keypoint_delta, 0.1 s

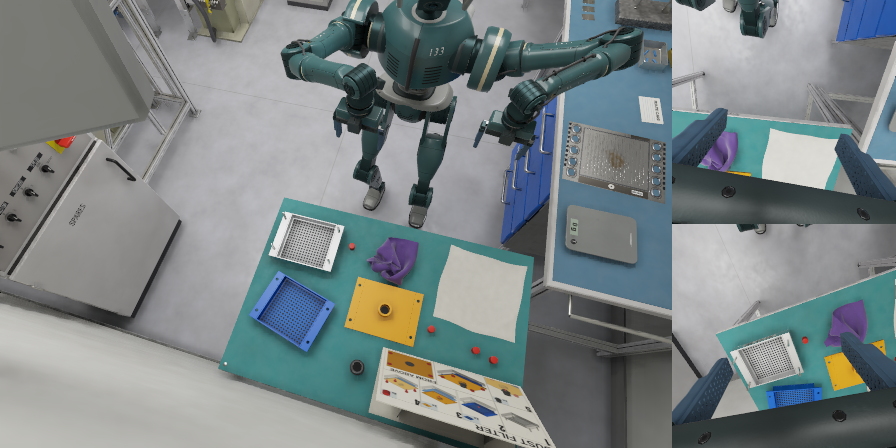R 21 846 628, 0 100 0, 92 0 -39, 110. L 416 913 626, 0 100 0, 92 0 -39, 110. Base. Camera 1251, -5 91 40, 100 5 0

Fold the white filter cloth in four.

R500500500 L500500500500500500500500500 B525526507
